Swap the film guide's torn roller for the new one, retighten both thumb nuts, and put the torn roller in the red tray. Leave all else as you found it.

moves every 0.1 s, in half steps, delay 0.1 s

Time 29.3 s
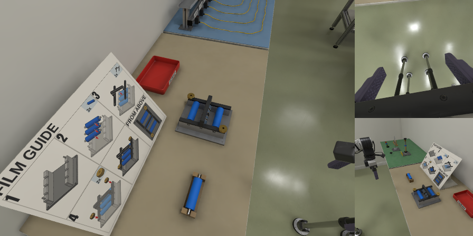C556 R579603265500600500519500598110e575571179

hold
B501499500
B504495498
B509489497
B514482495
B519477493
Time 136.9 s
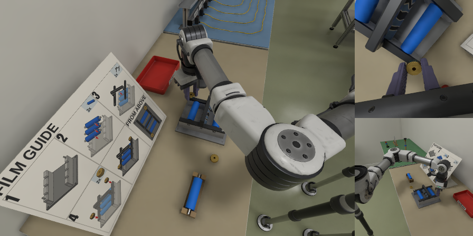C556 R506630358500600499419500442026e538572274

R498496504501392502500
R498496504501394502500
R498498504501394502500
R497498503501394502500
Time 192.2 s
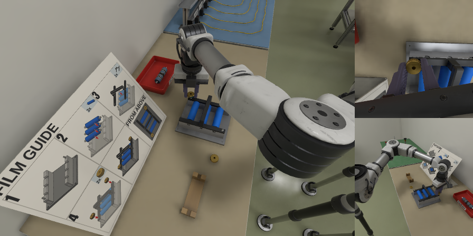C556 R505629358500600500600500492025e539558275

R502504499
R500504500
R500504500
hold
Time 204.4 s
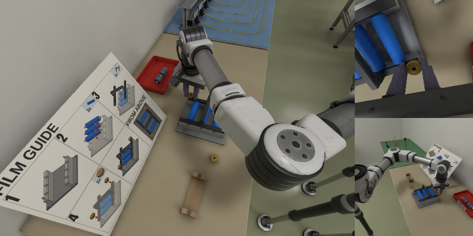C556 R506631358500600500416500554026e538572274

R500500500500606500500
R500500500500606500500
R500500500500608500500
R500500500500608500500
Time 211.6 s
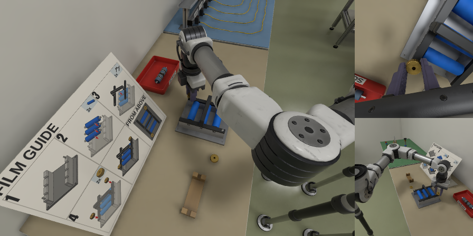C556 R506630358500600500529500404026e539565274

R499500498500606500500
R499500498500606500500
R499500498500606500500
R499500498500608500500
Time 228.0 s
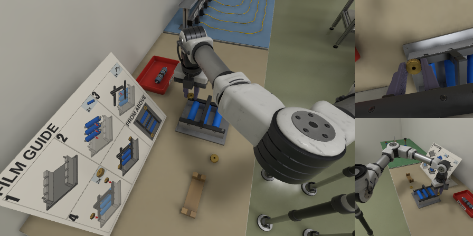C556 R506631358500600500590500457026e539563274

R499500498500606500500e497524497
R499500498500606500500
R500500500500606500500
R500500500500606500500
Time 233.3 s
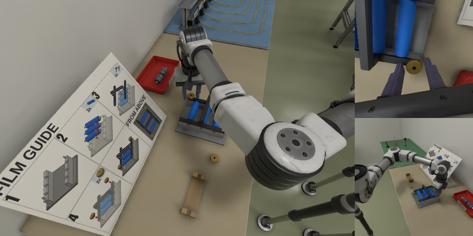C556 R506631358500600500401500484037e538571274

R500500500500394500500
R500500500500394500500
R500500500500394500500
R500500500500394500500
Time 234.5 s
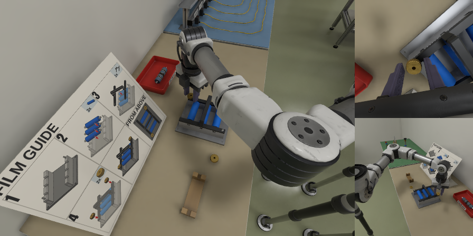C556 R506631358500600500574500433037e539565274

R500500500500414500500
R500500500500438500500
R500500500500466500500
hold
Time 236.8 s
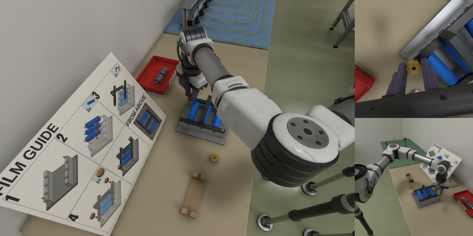C556 R506631358500600500557500418026e539566274

R500502500500578500500e499514498
R500502500500580500500
R500500500500580500500
R500500500500578500500
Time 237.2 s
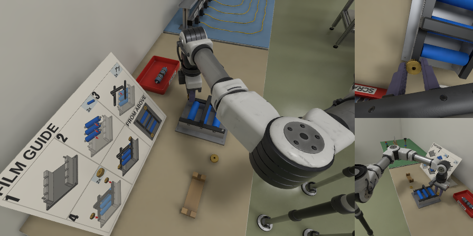C556 R506631358500600500512500401026e538568274

R500500500500578500500
R500500500500578500500
R500500500500578500500
R500500500500578500500
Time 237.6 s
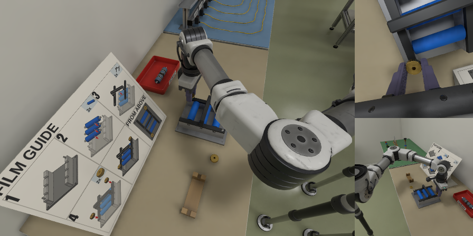C556 R506631358500600500451500413026e538569274

R500500500500580500500
R500500500500580500500e499516498
R500500500500578500500
R500500500500576500500
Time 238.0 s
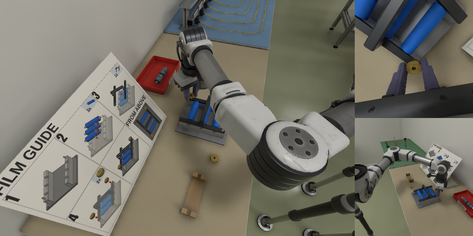C556 R506631358500600500412500452026e538571274

R500500500500564500500
R500500500500546500500
R500500500500524500500
R500500500500510500500
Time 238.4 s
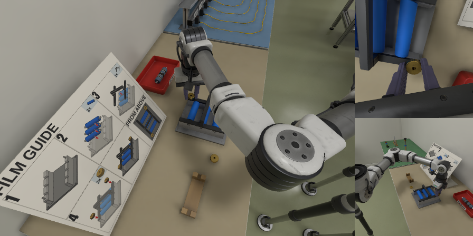C556 R506631358500600500400500494026e538572274

hold
hold
R500500500500504500500
R500500500500510500500
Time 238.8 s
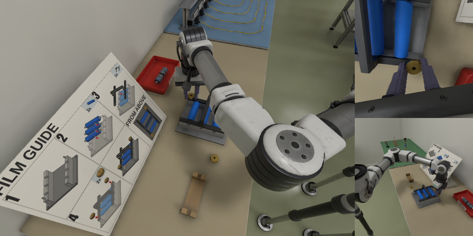C556 R506631358500600500400500499026e538573274

R500500500500518500500
R500500500500524500500
R500500500500528500500
R500498500500528500500
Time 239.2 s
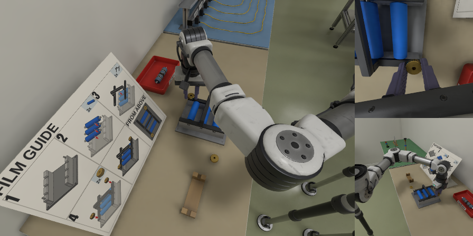C556 R506631358500600500401500510026e538573274

R500498500500526500500
R500500500500526500500
R500500500500522500500
R500500500500516500500
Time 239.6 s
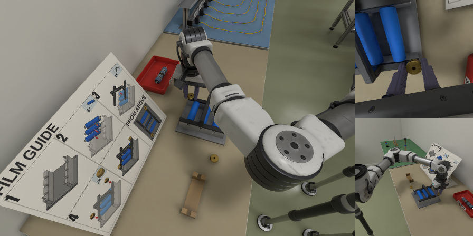C556 R506631358500600500404500529026e538573274

R500500500500510500500
hold
hold
R500500500500504500500
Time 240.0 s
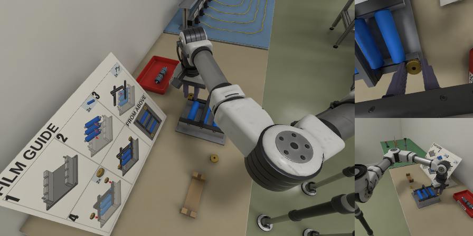C556 R506631358500600500407500536026e538573274

R500500500500512500500
R499500498500520500500
R499500498500526500500
R499500498500528500500
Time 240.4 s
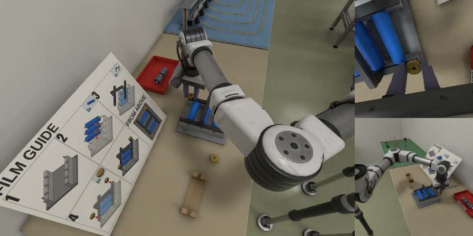C556 R506631358500600500410500543026e538573274

R499500498500528500500
R500500500500522500500
R500500500500516500500
R500500500500510500500
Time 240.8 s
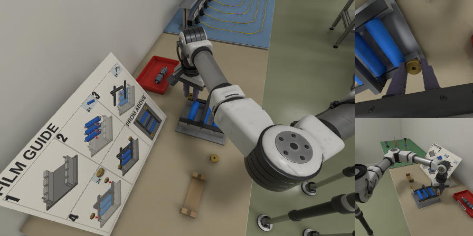C556 R506631358500600500419500558026e538573274

hold
hold
R499500498500504500500
R500500500500508500500
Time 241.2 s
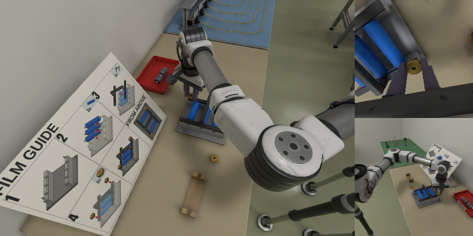C556 R506631358500600500421500561026e538573274

R500500500500512500500
R500500500500516500500
R500500500500516500500
R500500500500516500500
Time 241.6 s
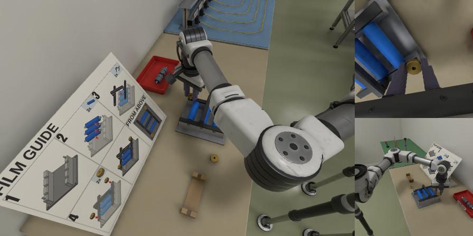C556 R506631358500600500425500566026e538574274

R500500500500514500500
R500500500500512500500
hold
hold
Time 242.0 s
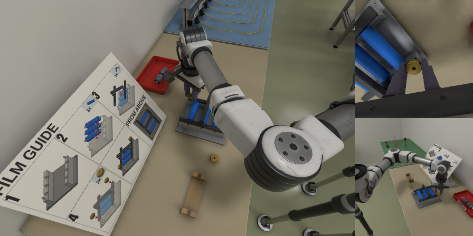C556 R506631358500600500431500572026e538574273

R500500500500502500515
R500500500500502500514
hold
hold
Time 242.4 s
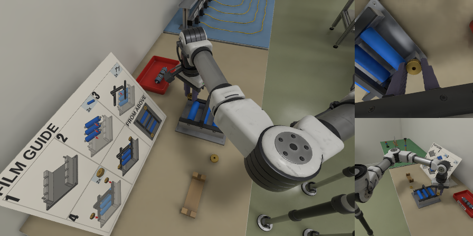C556 R506631358500600500431500573033e538574274

hold
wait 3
R500488500500496500500
R500474500500492500500
R500458500500486500500
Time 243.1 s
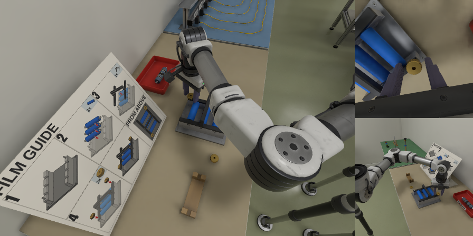C556 R506631358500600500432500573040e538573274

R502450499500480500500
R505446490500466500500
R507450481500450500500
R510466465500430500500e521480472
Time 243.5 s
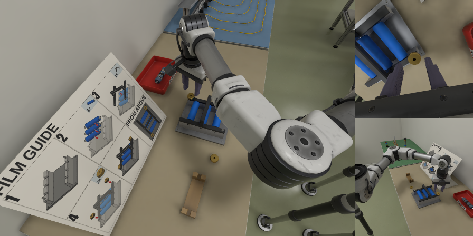C556 R506621357500600500421500562040e539568273

R513482453500416500500
R515496446500408500500
R516500447500408500500
R516502447500406500500
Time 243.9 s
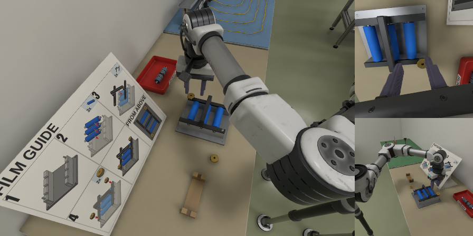C556 R508616349500600500401500511040e544564266

R517500446500406500500
R516500445499406498500
R515500446502408499500
R516498447500408500500
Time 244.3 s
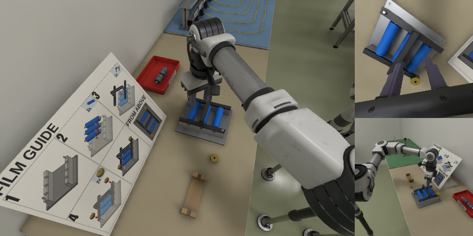C556 R512616338500600500415500447040e552560257

R517498446500406500500
R517500446500406500500
R516502447500408500500
R517500449500408500500e548482473
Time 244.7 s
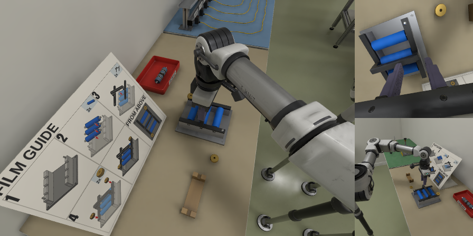C556 R515616327500600500465500406040e562556250

R517498449500406500500
R516498447500406500500
R516500447500408500500
R517502446500408497500e548504473
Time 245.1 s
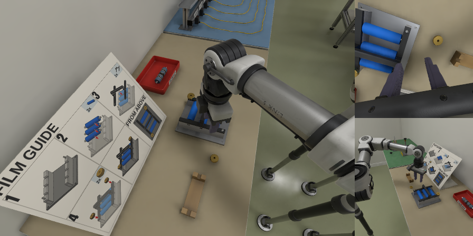C556 R518616316499600500530500405040e573551244

R517504446502408499500e546516471
R514510449500408500500e546506477
R514520454498412501500e542492485
R513536468499430498500
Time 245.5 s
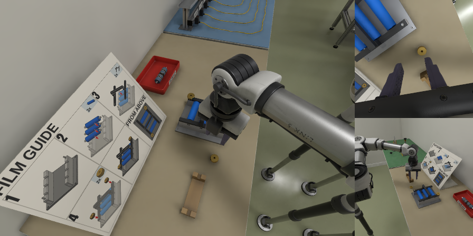C556 R522617305500600500582501442040e583552239

R507550481499450498500
R500556494500464500500
R499558498500472500500
R498558501500476500500
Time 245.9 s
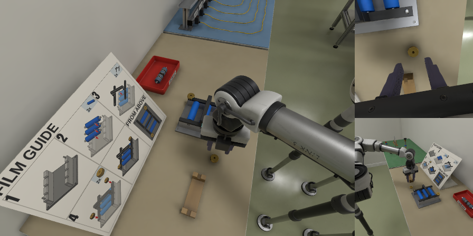C556 R523626301500600500598500479040e586552237

R498556501500476500500
R498544501500480500500
R500532500500486500500
R500518500
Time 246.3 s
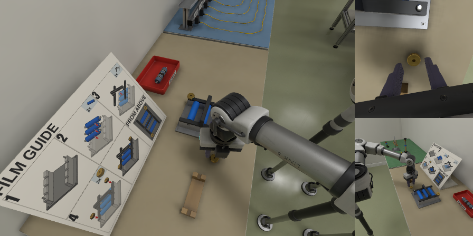C556 R523637301500600500600500496040e583556237

R500506500500498500500
hold
R500498500
R500502500
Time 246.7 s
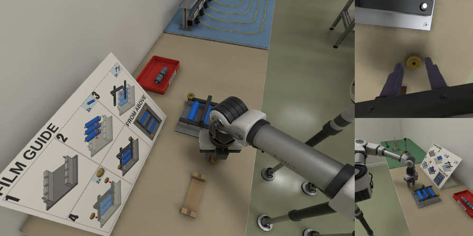C556 R523639301500600500600500499040e583557237

R500504500
R499508498
R499514498
R500520500
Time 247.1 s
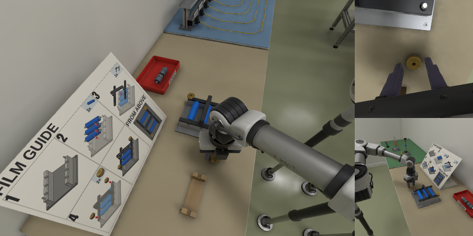C556 R523640301500600500600500499040e582557237

R502518499
R502512499
R500506500
hold
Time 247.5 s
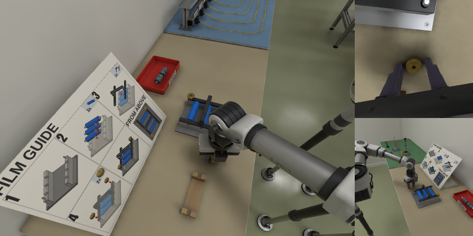C556 R523643301500600500600500499040e582559237

hold
hold
R500500500500500500460
hold
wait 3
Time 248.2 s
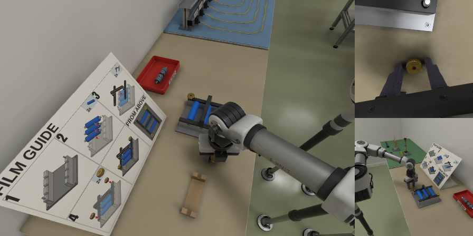C556 R523644301500600500600500499037e582559237

hold
hold
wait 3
R500490500
R500476500
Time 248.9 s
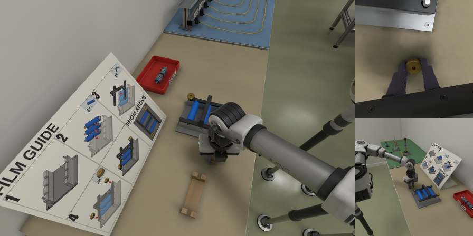C556 R523644301500600500600500499026e582559237

R500462500
R501452502
R501448502
R501446502
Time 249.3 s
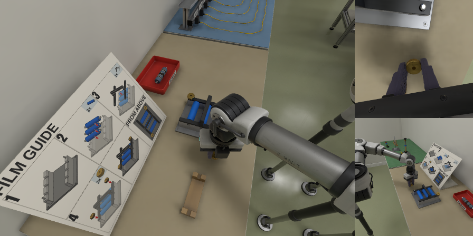C556 R523636301500600500600500499026e583555238

R503446503
R502448509e508480504
R507462523e497486505
R513478537
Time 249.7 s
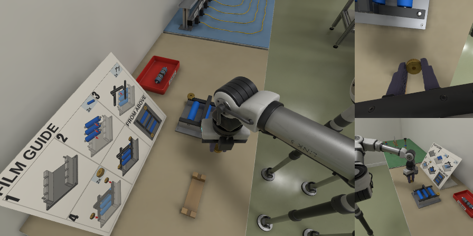C556 R524625302500600500600500499026e585550238

R519492547500500500500
R521496550
R520498551
R518498550
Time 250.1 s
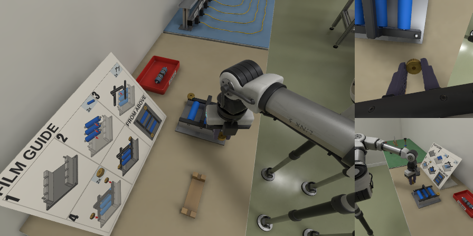C556 R528623312500600500600500499026e582548241

R517508548
R515518542
R509524526
R505524512
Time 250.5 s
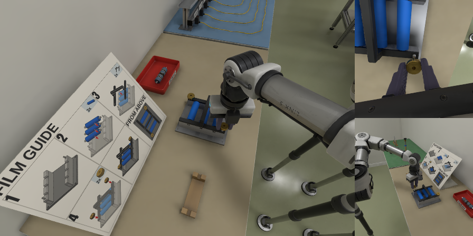C556 R531625321500600500600500499026e576546245

R503516503
hold
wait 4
R499500498
hold
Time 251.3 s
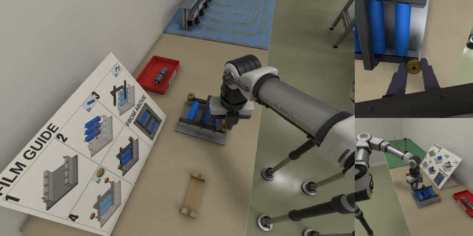C556 R531628322500600500600500499026e574547245

R499500498
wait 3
R500502500
R500504500
R500506500
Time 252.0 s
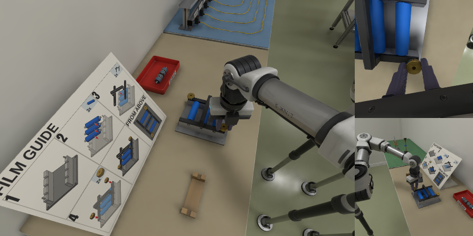C556 R531628321500600500600500499026e574548245

R499506498
R499506498
R500504500
hold
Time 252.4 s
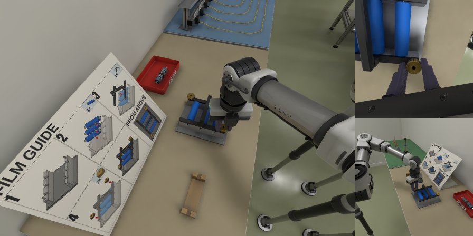C556 R531630321500600500600500499026e573548245

R499502498
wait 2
R499502498500516500500
R499502498500536500500
R499502498500560500500e496524493
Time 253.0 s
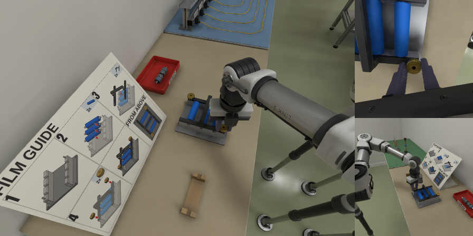C556 R531630321500600500600500495026e573548245

R497502500500578500500
R499502498500588500500
R500502500500590500500
R500502500500590500500
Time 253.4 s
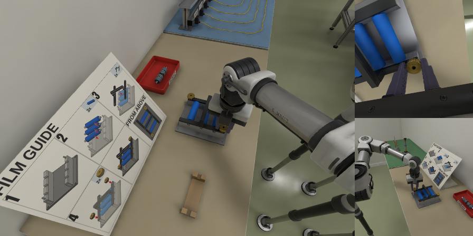C556 R531630321500600500586500448026e573553244

R500502500500590500500
R500502500500590500500
R500502500500590500500
R500502500500590500500
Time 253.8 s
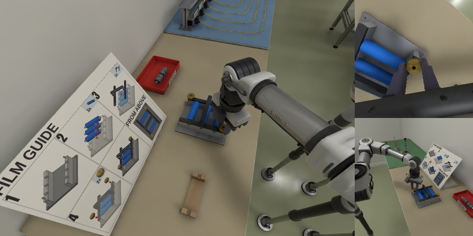C556 R531630321500600500539500408026e572556243

R500502500500590500500
R500502500500590500500e499528493
R500504500500590500500
R500504500500588500500
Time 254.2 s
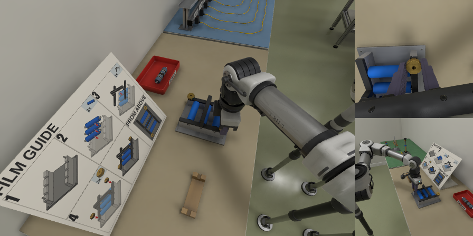C556 R531630322500600500478500403026e572560242

R500504500500588500500
R499504498500590500500
R499504498500590500500
R500504500500590500500
